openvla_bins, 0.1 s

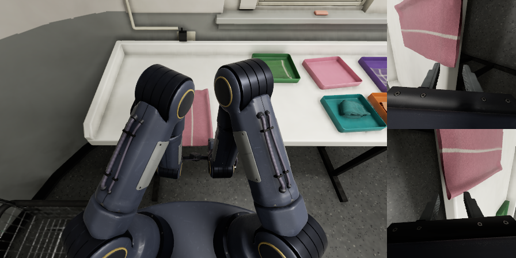R 78 75 810, -5 -22 97, 0 -98 -22, 46. L -64 77 814, 6 -22 97, 0 98 22, 44. Base. Head 0 56. Camera 748, 0 -56 -83

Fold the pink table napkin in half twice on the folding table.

128 129 129 135 128 128 107 128 129 130 135 128 128 101 128 128 128 128 128
